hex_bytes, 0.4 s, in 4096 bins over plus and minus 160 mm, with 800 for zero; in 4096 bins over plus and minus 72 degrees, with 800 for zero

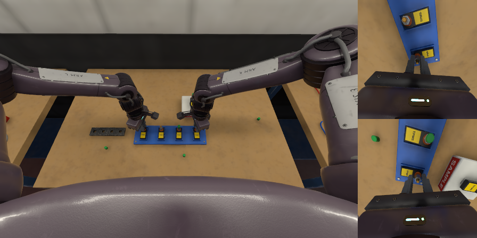R 91 642 325, 1 100 0, -31 0 95, 23. L -179 642 327, 0 100 0, -33 0 -94, 13. Base. Head 0 60. Camera 703, 0 86 50, 100 0 0

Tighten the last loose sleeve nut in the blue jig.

8048057FF80380090FFF78038027FC7F77FBA60BE4800800800800800
